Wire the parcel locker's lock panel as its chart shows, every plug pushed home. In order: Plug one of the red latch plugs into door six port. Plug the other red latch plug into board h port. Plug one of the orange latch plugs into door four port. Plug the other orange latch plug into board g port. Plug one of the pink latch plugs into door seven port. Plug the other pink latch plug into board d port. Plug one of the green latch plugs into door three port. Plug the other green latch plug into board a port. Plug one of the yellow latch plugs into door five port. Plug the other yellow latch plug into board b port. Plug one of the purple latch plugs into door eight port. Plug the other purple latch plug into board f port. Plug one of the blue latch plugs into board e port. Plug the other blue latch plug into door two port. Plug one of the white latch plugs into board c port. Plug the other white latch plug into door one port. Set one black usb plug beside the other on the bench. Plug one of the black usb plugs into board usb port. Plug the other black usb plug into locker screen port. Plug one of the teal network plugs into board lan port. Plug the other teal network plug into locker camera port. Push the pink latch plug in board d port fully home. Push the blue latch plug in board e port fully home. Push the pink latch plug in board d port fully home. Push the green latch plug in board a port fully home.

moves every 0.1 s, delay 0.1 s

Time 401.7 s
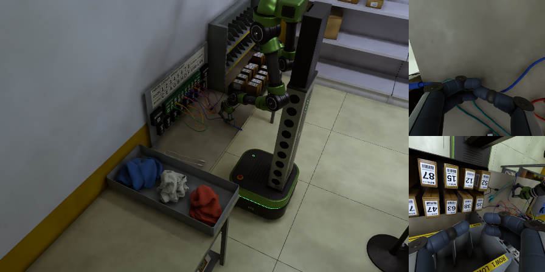C542 R595791806469588464480457412022t500480630i512518631m488519630e638776741 L539864699494600495424499565000t500503628i512498629m488496630e603770630

hold
L500493497500495500500
L499484494499489499500
L498472490499481498500
L497462486499475498500
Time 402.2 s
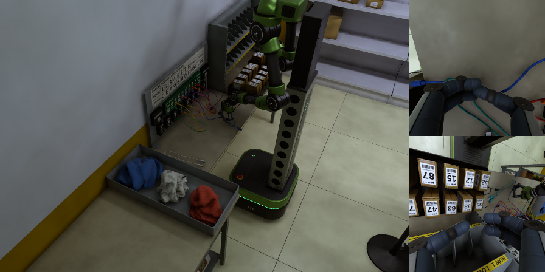C542 R595791806469588464480457412022t500480630i512518631m488519630e638776741 L539861698495600494420499560000t500503628i512498629m488496630e604769629

L494455480498471499500
L491452475497470502500
L488452470495471504500
L485454466493474507500
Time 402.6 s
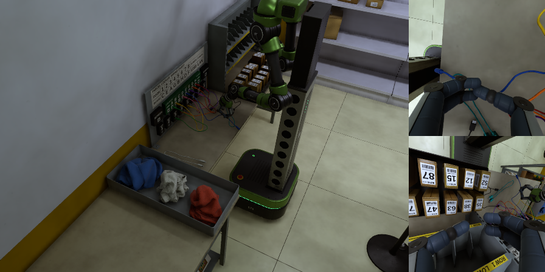C542 R595791806469588464480457412022t500480630i512518631m488519630e638776741 L537847692498600492405500532000t500503628i512498629m488496630e607767626

L482456464492476508500
L481458462491476510500
L478464462491473513500
L477471462490469515500
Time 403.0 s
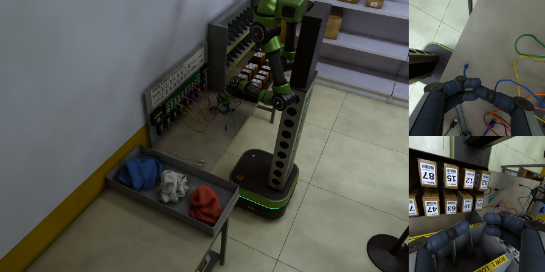C542 R595791806469588464480457412022t500480630i512518631m488519630e638776741 L530831678491598481400491500000t500503628i512498629m488496630e611766627

L474478461491466517500
L472483461492464519500
L471488459496462518500
L470494458500463517500
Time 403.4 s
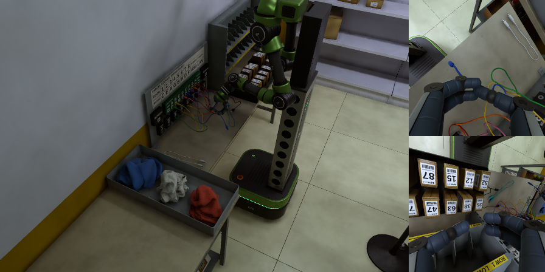C542 R595791806469588464480457412022t500480630i512518631m488519630e638776741 L521825665483593469411472463000t500503628i512498629m488496630e611768633

L469506458498471516500
L468518460493482514500
L470531465489491511500
L474541472489497508500
